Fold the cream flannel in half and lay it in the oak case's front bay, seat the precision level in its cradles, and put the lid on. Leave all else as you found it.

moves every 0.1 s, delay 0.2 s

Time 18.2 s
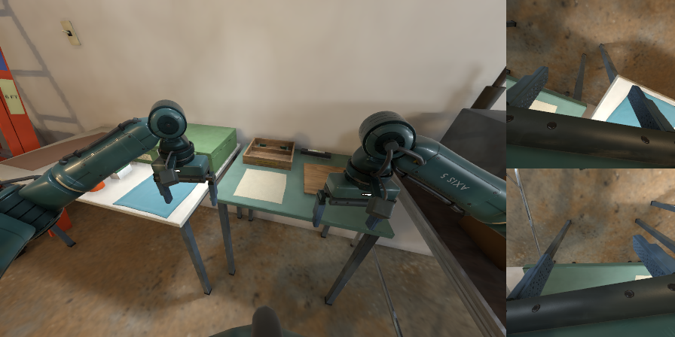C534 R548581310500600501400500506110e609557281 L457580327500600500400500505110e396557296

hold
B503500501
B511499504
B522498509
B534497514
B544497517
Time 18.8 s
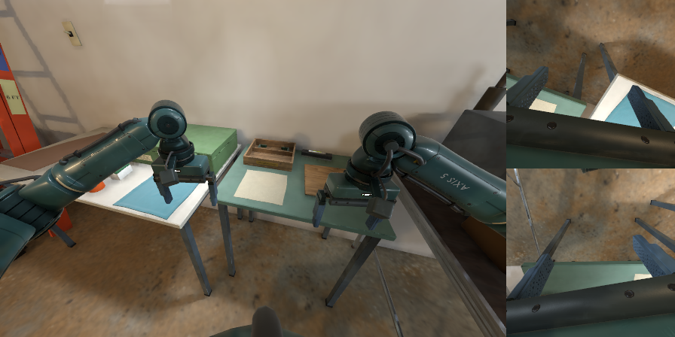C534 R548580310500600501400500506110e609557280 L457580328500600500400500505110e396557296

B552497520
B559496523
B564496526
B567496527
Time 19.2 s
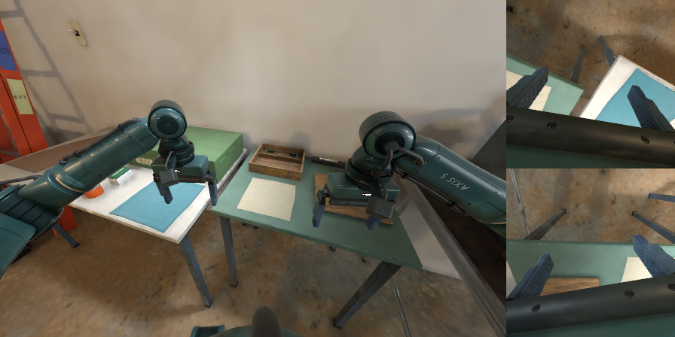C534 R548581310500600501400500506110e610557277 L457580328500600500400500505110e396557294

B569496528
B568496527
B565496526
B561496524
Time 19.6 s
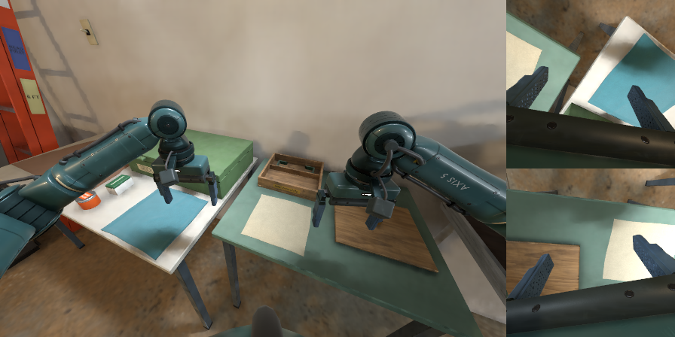C534 R548581310500600500400500506110e609557276 L457580327500600500400500505110e396557294

B556496522
B548497519
B537498515
B527498511
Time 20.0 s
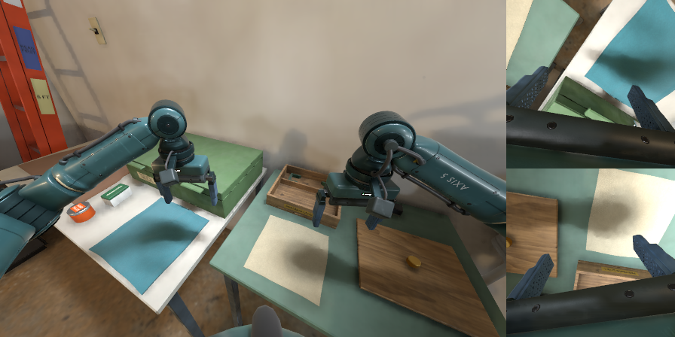C534 R548581310500600500400500506110e609557278 L457580327500600499400500505110e396557294

B516498507
hold
hold
hold
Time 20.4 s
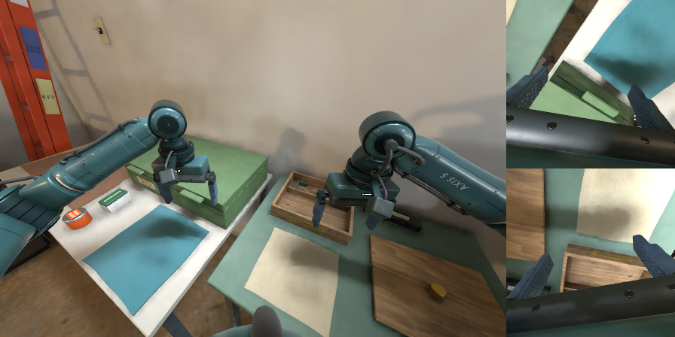C534 R548581310500600500400500506110e609557281 L457580327500600499400500505110e396557296

hold
hold
hold
R500501499500503500460 L503500499500503500460
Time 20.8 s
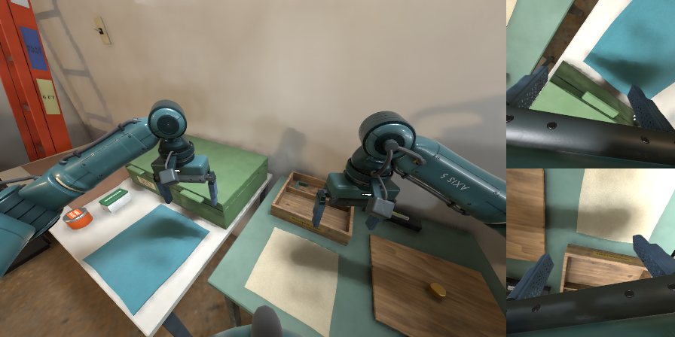C534 R548581310500600500400500506110e609557281 L457580327500600500400500505110e396557296

R499502498500507500460e503494498 L507501498500507500460e500495502
R499505496500514500460e507488496 L512502497500514500460e502487504
R499506495500521500460e509483495 L517502495500520500460e503482505
R498508494500525500460e509483494 L522503494500525500460e507481508
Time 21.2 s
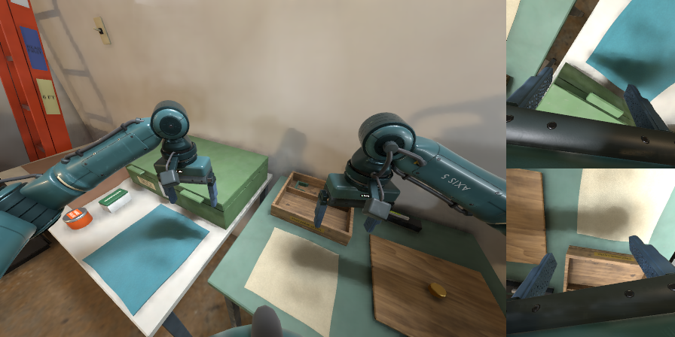C534 R548581309500600501401500513096e610557281 L459580327500600500401500512094e396556297

R497508492500527500460e508482494 L524504493500528500460e510480509
R498509492500528500467e506486494 L525504493500529500500e511480510
R498509492500529500500e504494496 L525503493500528500500e514481510
R498510492500529501500 L526502493500528500500e517488510
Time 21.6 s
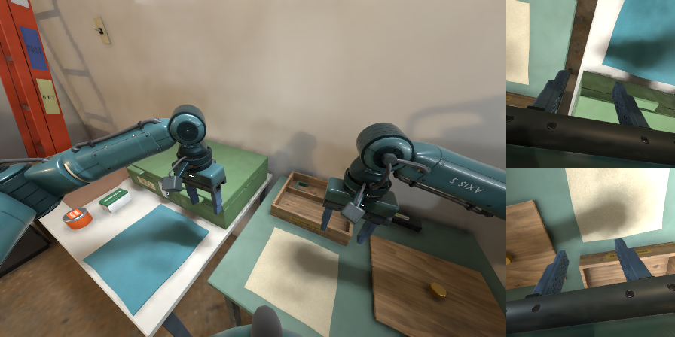C534 R547585306501600500412500548060e613550279 L468582324500600500412500548058e399548300

R497509493500529501500 L526502492500529499500e520496510
R498509492500529500500 L526502493500529499500
R497509492500528500500 L524504494500528500500
R497509493500529500500 L525504494500529500500
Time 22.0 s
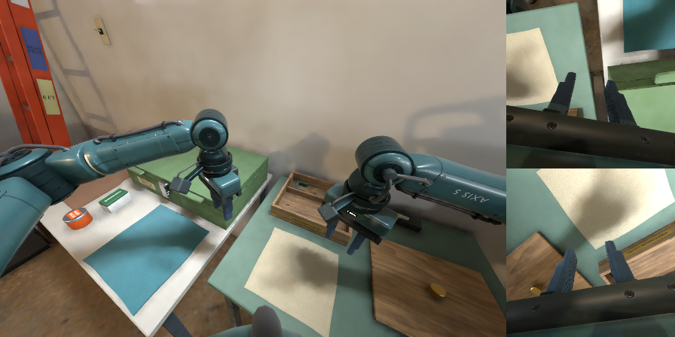C534 R546589303500600500439500580040e614549277 L479583321500600500439500579040e406543304

R498509493500529500500 L525503494500528500500
R498510492500528500500 L525504494500528500500
R498510492500528500500 L525506494500528500500
R498512493500529500500 L525508494500529500500
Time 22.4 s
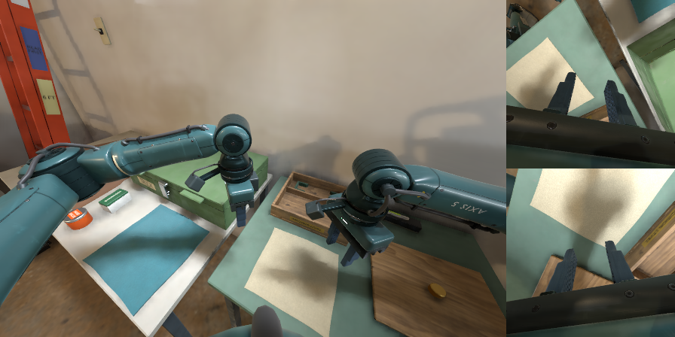C534 R545593300501600500477500597040e615551277 L490584318500600500476500597040e415544308

R498514493500529500500 L525511493500529499500
R498517493500529500500 L525519492500528499500
R498520493500528500500 L523528492500527500500
R498524494500522500500 L518537494500522500500e515514501
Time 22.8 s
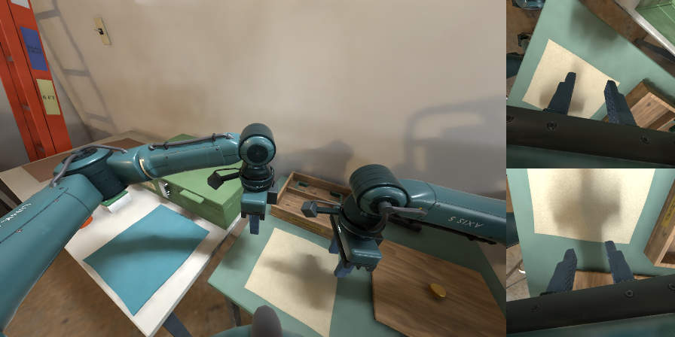C534 R544598297501600500519500598040e615553276 L500589316500600500519500598040e425546311

R497526495500516500500 L512543496500516500500
R498525497500509500500e500510497 L507541498500509500500
R499522499e501506497 L503535499
R501515500 L501524499
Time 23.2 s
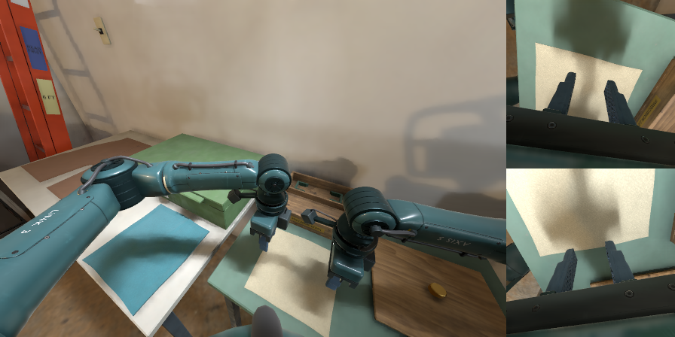C534 R543608294501600500546500589040e615558275 L507604313499600500546501589040e432552311

R500508500 L501515500
R500504500 L501507500
L500502500
hold
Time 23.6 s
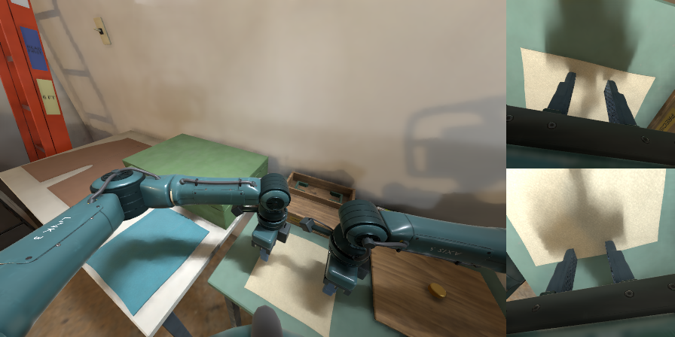C534 R543614294501600500547500588040e615561274 L508614313499600500547501588040e433558310

hold
R500500500 L500501500
R501505500 L500505500
R501510499 L501510500
R501512499 L501512500
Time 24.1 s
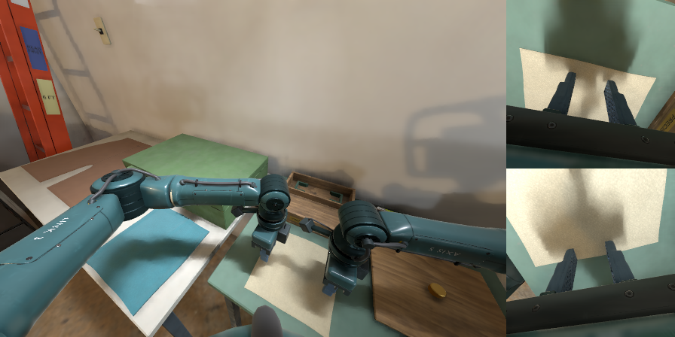C534 R543614294501600500547500588040e615561274 L508614313499600500547500588040e432558310

R500510500 L500511500
R500507500 L500508500
R500504500 L500505500
R500503500 L500503500
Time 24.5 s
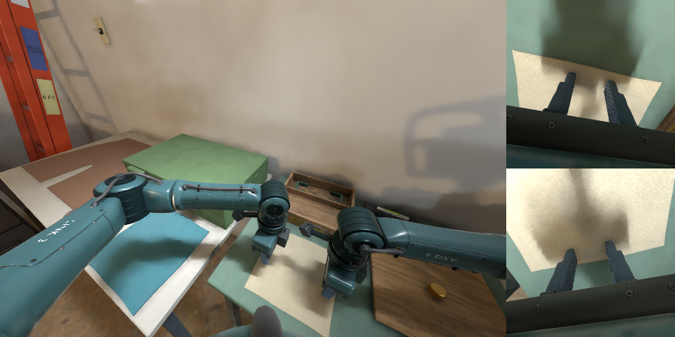C534 R543618294501600500547500588040e615563273 L508618313499600500547501588040e433560310

R500503500 L500504500
R500503500500500501500
R500504500
L500503500
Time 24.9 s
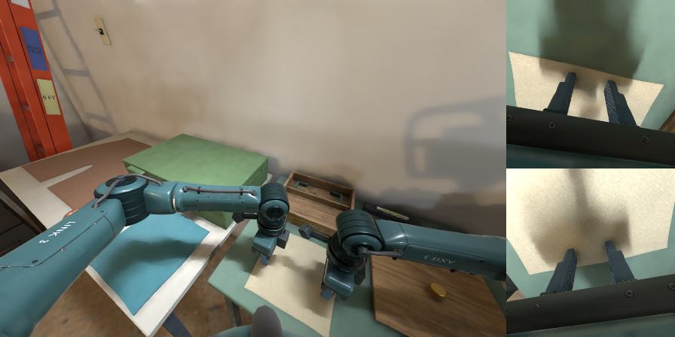C534 R543620294501600500547500588040e615563273 L508619313499600500547500588040e433561310

R500503500
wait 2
R500503500500500500490 L500503500500500499490
R499503501500500500490 L499503500500500499490
R498503501500500500490 L499503500500500500490
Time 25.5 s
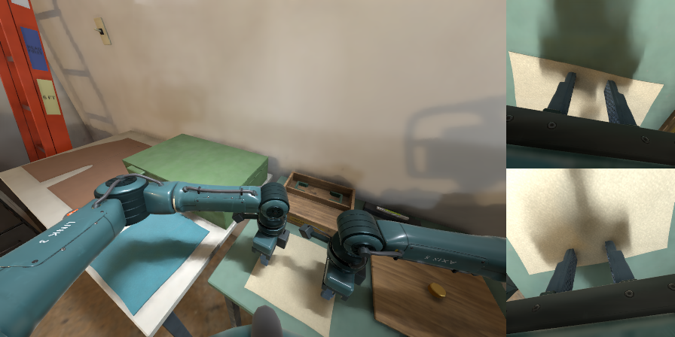C534 R543619294500600500547500588040e615563273 L508619313499600500547500588040e433561310

R499503501500500500490 L499503501500500500490
R499503501500500500490 L499503502500500500490
R499503502500501500490 L498503502500500500490
R499503502500501500490 L498503502500500500490
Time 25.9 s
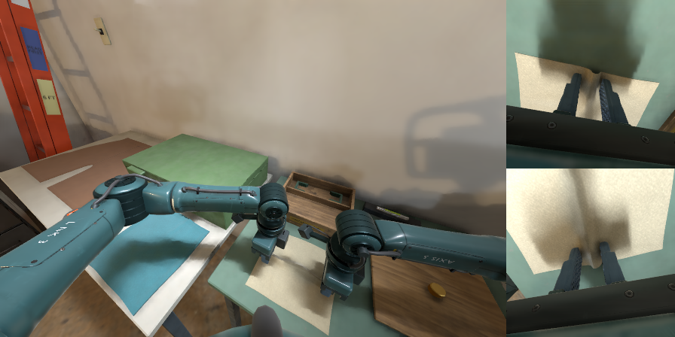C534 R543619294500600500547500588022e615563273 L508619313500600501547500588022e432561310

R498503501500500500493 L498503501500500500493
R498503501500500501494 L497503501500500500494
R498503501 L497503501
R498503502500500500495 L497503502499500501495
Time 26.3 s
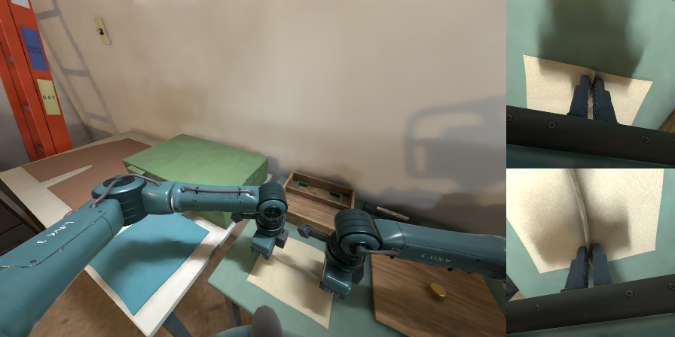C534 R542619294501600500548500588004e614563274 L507619313500600501547499588003e432561310

hold
R497503502 L497503502
R497502502 L496502502
R497497502 L497497502
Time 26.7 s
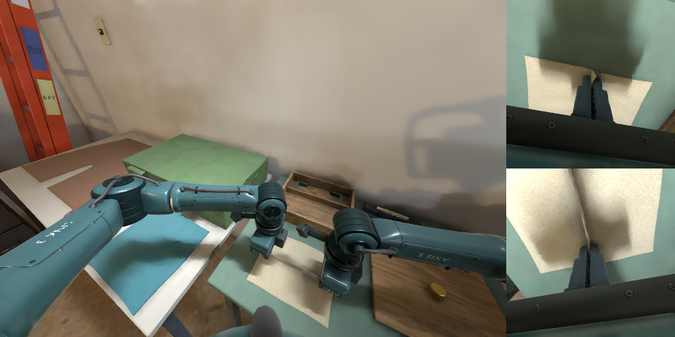C534 R542619295501600500548500588002e614564274 L507619314500600500547500588002e432561310

R499489501 L498489501
R500475500 L499474500
R501463499 L499461501
R502455501 L501454502501500500500
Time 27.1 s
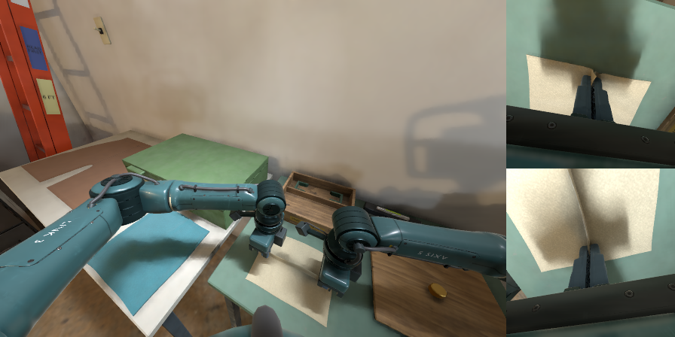C534 R541618295500600500548500588002e614563274 L506617314500600500547500588002e431560310

R504451504500500500500 L504452505
R509453514502500499500 L509454514502500499500
R513460524503500498500 L513460525503500498500
R517470536504500497500 L519470536504501498500
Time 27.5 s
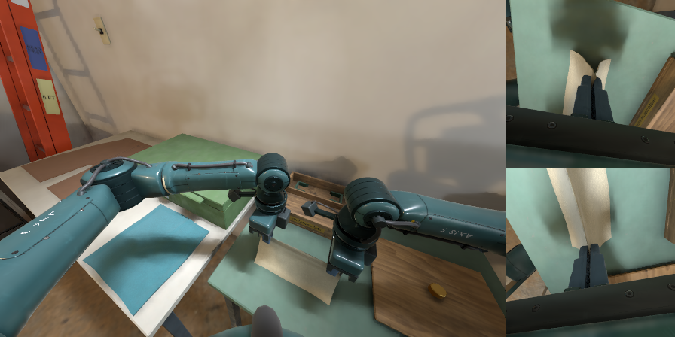C534 R542599296500600500548500588002e614555276 L507599315500600501547499588002e432551311

R519480545505500497500 L523481543505501497500
R522488549506501496500 L525489548506500497500e524488501
R524493549507501496500 L524492549508500496500e524490500
R525496550509500495500 L525495549510500495500e523494498
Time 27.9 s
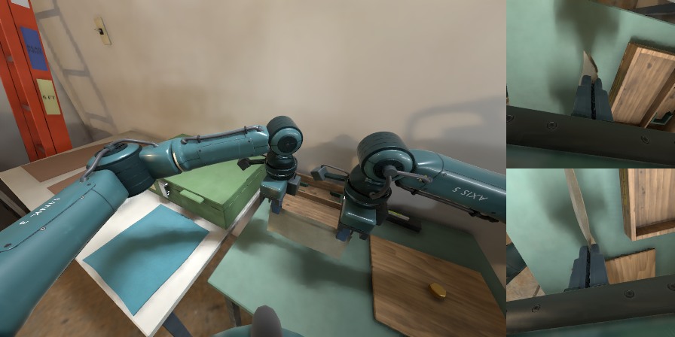C534 R549586310503600506548493588002e614549278 L514586328503600506548494588002e439544312

R525499549511500494500e499496502 L526498548511500493500e523497498
R525501546512500493500 L525500547512500493500e521500497
R524500541513500493500 L523501543513501493500e518501497
R518503529510500495500 L518503531511501495500e515503498
